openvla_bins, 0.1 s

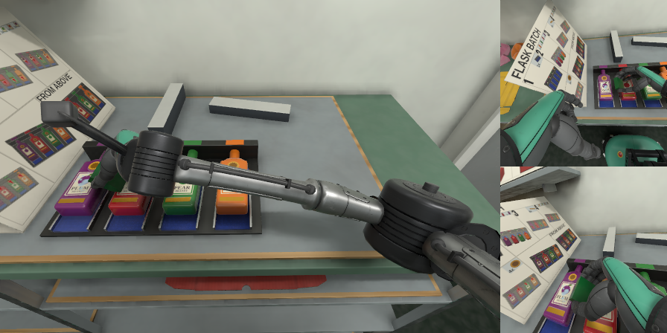R -264 6 426, -74 47 48, -2 -73 69, 44, tips 16 17 124, 21 76 125, 4 76 125, -12 76 122, -28 73 110. L -391 27 226, 47 72 52, 37 38 -85, 59, tips 15 3 125, 15 -96 126, 6 -44 74, -10 -40 66, -21 -39 59. Base. Head -1 35. Camera 393, 0 -71 -71

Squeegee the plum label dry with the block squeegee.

126 128 128 128 128 128 77 128 128 128 128 128 128 128 128 128 128 128 128 128 128 128 128 128 128 128 128 128 156 128 128 128 128 128 128 128 128 128 128 128 128 128 128 128 128 128 128 128 128
